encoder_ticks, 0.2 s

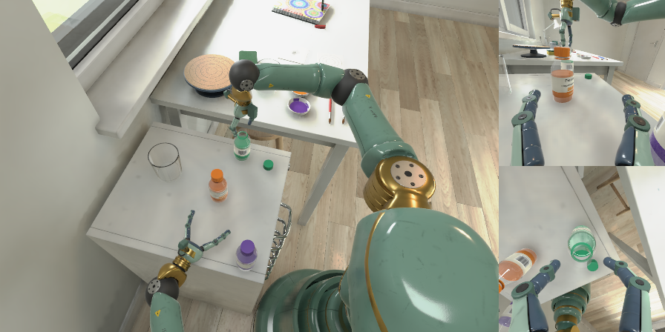R joints 97 74 -77 99 -90 99 -38, 406 -345 126, 0 0 -100, -47 -89 0, 45, tips 0 -29 96, 0 28 96. L joints 77 25 -94 76 -3 53 157, 417 -84 71, -26 -97 1, -97 26 1, 83, tips 0 49 96, 0 -49 97. Torso joints 200. Camera 290 144 701, 10 -54 -83, -97 -24 4
3147,2892,1172,3170,1025,3174,1616,45,0,-29,96,0,28,96,2928,2337,980,2916,2011,2648,3831,83,0,49,96,0,-49,97,200

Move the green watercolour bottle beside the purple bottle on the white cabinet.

3126,2894,1164,3172,1016,3147,1615,37,0,-24,96,0,23,96,2928,2337,980,2916,2011,2648,3831,83,0,49,96,0,-49,97,200
